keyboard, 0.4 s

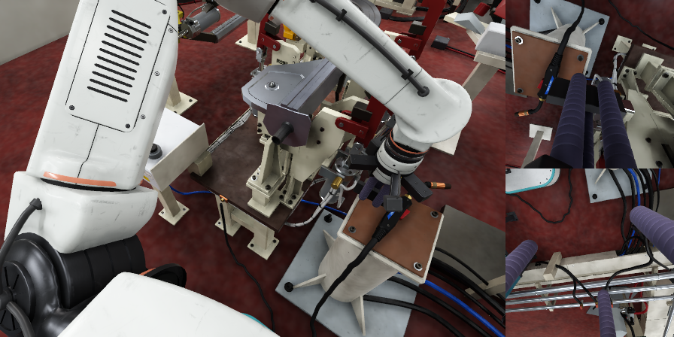R 502 334 51, 0 100 0, -4 0 100, 116. L 257 501 299, 1 100 0, -100 1 9, 18. Camera 1437, 0 80 60, 100 0 0

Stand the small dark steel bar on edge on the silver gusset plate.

L> a75 r49 w32 q1 x18
